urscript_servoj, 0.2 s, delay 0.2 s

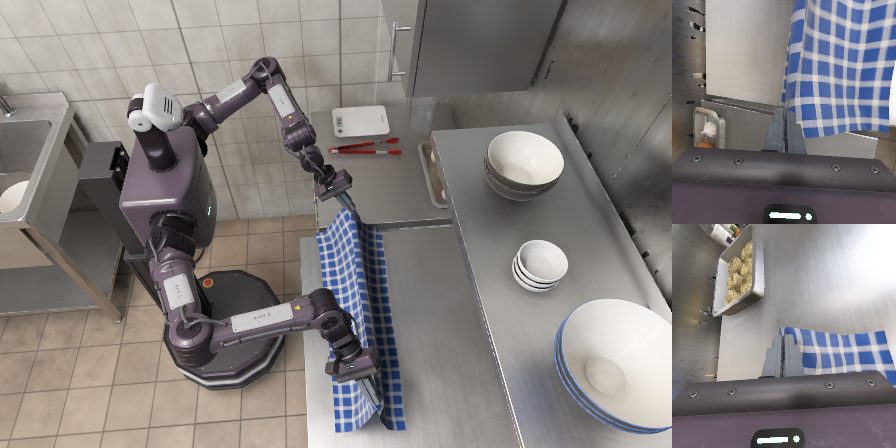R joints 124 70 -126 89 -72 -40 25, 563 -601 1015, 40 -69 -60, -83 0 -56, 2. L joints 110 27 -99 104 -62 -11 -107, 562 -11 1015, 53 -28 -80, -83 0 -55, 2. Torso joints 668. Camera 463 -913 2172, 3 59 -81, 100 -8 -2
servoj([2.1666, 1.2301, -2.1909, 1.5546, -1.2499, -0.7035, 0.4389]) # right
rq_move(250) # right
servoj([1.9266, 0.4718, -1.7281, 1.8229, -1.0874, -0.1928, -1.8609]) # left
rq_move(249) # left
set_torso([0.668])

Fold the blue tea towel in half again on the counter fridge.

servoj([2.1850, 1.1709, -2.1219, 1.4466, -1.1548, -0.7146, 0.4068]) # right
rq_move(255) # right
servoj([2.0014, 0.4403, -1.7224, 1.7035, -1.0373, -0.2245, -1.9755]) # left
rq_move(242) # left
set_torso([0.670])
